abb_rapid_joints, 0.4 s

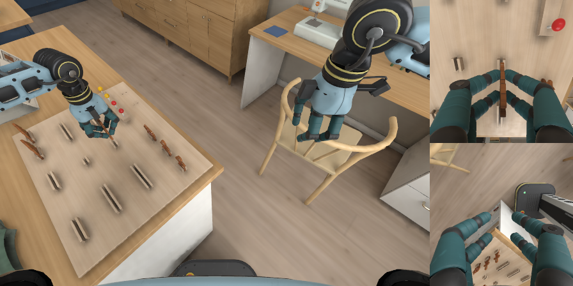R joints 95 58 -79 120 -80 101 63, 399 -200 242, 0 1 -100, -100 0 0, 29, tips 19 -23 131, 19 23 131, -19 22 131, -19 -22 131. L joints 90 60 -101 90 -90 79 -16, 509 338 96, 1 0 -100, 71 -71 1, 1, tips 19 10 129, 19 -7 128, -19 -8 129, -19 9 129. Torso joints 730. Base. Head 0 55. Camera 126 1 579, 57 0 -82, 0 -100 0
T_ROB_R: MoveAbsJ [94.5,58.5,-78.8,120.5,-80.2,101.2,63.1], vmax, fine, tool0;
T_ROB_R: g_MoveTo 29.0;
T_ROB_R: Set_thumb [18.7,-22.6,131.3];
T_ROB_R: Set_index [18.6,22.6,130.9];
T_ROB_R: Set_middle [-18.6,22.1,130.7];
T_ROB_R: Set_ring [-18.6,-22.2,131.1];
T_ROB_L: MoveAbsJ [90.1,60.2,-100.6,89.6,-90.1,79.0,-15.8], vmax, fine, tool0;
T_ROB_L: g_MoveTo 0.8;
T_ROB_L: Set_thumb [18.7,9.9,128.8];
T_ROB_L: Set_index [18.6,-7.2,128.3];
T_ROB_L: Set_middle [-18.6,-7.8,128.6];
T_ROB_L: Set_ring [-18.6,8.9,128.7];
Set_torso [729.9];
Set_base [0.0,0.0,0.0];
Set_head [0.0,55.1];

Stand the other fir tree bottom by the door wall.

T_ROB_R: MoveAbsJ [94.5,58.5,-78.8,120.5,-80.3,101.1,63.1], vmax, fine, tool0;
T_ROB_R: Set_index [18.6,22.9,131.5];
T_ROB_R: Set_ring [-18.6,-22.4,131.1];
T_ROB_L: MoveAbsJ [97.0,63.2,-97.7,105.4,-87.6,87.6,14.2], vmax, fine, tool0;
T_ROB_L: g_MoveTo 0.0;
T_ROB_L: Set_thumb [18.7,1.5,124.6];
T_ROB_L: Set_index [18.6,7.1,120.9];
T_ROB_L: Set_middle [-18.6,7.0,121.0];
T_ROB_L: Set_ring [-18.6,-6.3,121.0];
